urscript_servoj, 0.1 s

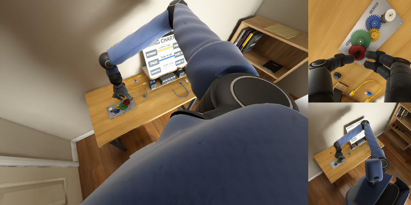R joints 90 39 -112 116 -71 -10 141, 629 -180 80, 0 -1 -100, 91 41 0, 24, tips 0 -24 159, 15 22 160, -15 23 160. Torso joints 798. Base. Camera 109 -51 799, 40 -34 -85, -65 -76 0
servoj([1.5650, 0.6824, -1.9465, 2.0326, -1.2415, -0.1798, 2.4691])
rq_move(214)
set_thumb([0.000, -0.024, 0.159])
set_index([0.015, 0.022, 0.160])
set_middle([-0.015, 0.023, 0.160])
set_torso([0.798])
set_base([0.000, 0.000, 0.0000])

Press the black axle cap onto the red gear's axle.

servoj([1.5635, 0.6684, -1.9408, 2.0064, -1.2434, -0.1709, 2.4592])
rq_move(215)
set_base([0.000, 0.000, -0.0003])
